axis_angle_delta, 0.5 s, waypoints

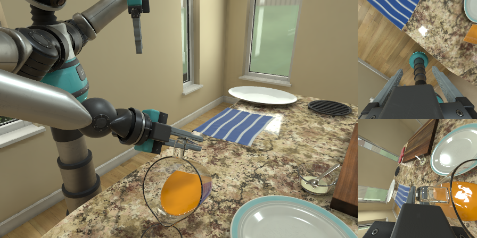R 386 -332 202, 81 32 -49, -28 -52 -80, 10. L 269 4 365, 0 0 -100, 0 -100 0, 80. Camera 299 -811 488, 9 90 -42, 99 -12 -3

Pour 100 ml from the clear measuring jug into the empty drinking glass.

right position: -0.5 -0.6 1.1; rotation: 0.91 -0.38 0.16 4.6; gripper: 0.0
left position: 0.0 0.0 0.0
